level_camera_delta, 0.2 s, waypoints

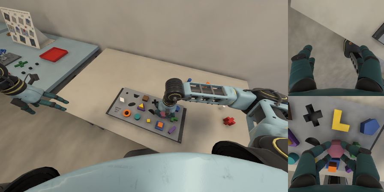R 113 511 220, -1 100 0, 98 1 -19, 20, tips 19 -18 130, 19 18 130, -19 18 130, -19 -18 130. L -435 396 202, 0 100 0, 99 0 13, 112, tips 19 66 131, 19 -66 131, -19 -66 131, -19 66 131. Base. Camera 561, 0 83 55, 100 0 0

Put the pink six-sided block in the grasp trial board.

R500505501500500500485t499505499i500491497m500493498r500507498 L500500500500500500500 B500500500
